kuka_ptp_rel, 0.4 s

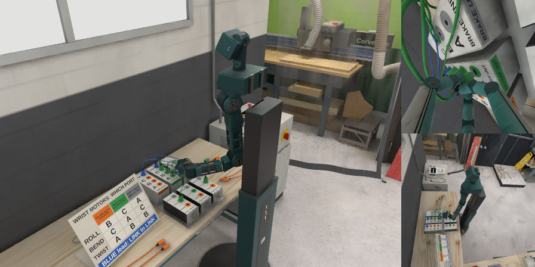R joints -55 -14 102 -76 -90 -45, 401 108 147, 76 -2 -65, -31 87 -39, 15, tips 0 -18 153, -9 -5 138, -17 10 153. Torso joints 839. Base. Camera -713 1184 1252, 56 -67 -48, -78 -63 -2

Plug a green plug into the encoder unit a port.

PTP_REL {A1 -0.17, A2 -0.10, A3 -0.35, A4 0.01, A5 -0.05, A6 0.47}
GRIP(0.0)
